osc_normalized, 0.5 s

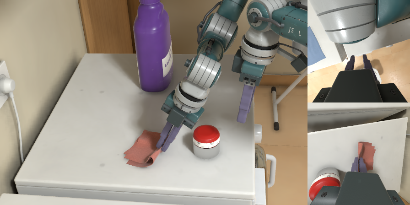R 405 -129 37, 28 -33 -90, 39 -82 43, 3. L 293 16 155, 8 -13 -99, -85 -53 0, 26. Camera 872 582 749, -44 -69 -57, -81 58 -8

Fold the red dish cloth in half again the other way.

[0.000, 0.000, 0.000, 0.000, 0.000, 0.000, 0.38, 0.000, 0.000, 0.000, 0.000, 0.000, 0.000, 0.36]
